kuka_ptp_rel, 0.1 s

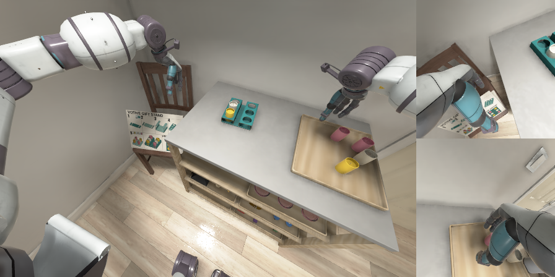R joints 123 48 -101 99 -125 88 -80, 823 -295 969, 0 0 -100, 69 -72 0, 68, tips 21 14 153, 30 102 154, 6 102 154. L joints 112 66 -85 95 82 -77 39, 734 422 967, -37 -12 -92, -92 -12 38, 68, tips 22 2 154, 22 -118 154, 9 -54 93. Torso joints 429. Base. Head 22 52. Camera 209 28 1375, 57 23 -79, 38 -93 0

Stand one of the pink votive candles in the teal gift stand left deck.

R: PTP_REL {A1 0.01, A2 1.73, A3 0.10, A4 -0.41, A5 -0.19, A6 -1.09, A7 -1.83}
R: GRIP(67.9)
L: GRIP(67.4)
